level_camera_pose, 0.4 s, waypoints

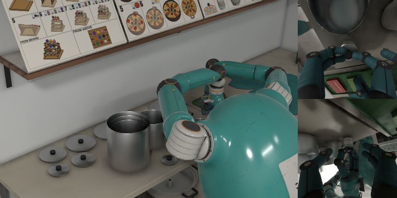R 306 1048 1853, -3 57 -82, 99 -9 -10, 74, tips 0 -46 146, 12 45 147, -12 45 147. L 302 1067 1785, 3 100 -6, -38 7 92, 13, tips 0 19 130, 12 -10 131, -12 -11 131. Base. Camera 1110, 1 47 88, 100 -1 0
R576762713497557418599491490074t500500500i500500500m500500500 L575767696503600494462507592013t500500500i500500500m500500500 B500500500

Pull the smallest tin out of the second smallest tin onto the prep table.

L576769697503600494462507592000t500491497i500511492m500513491
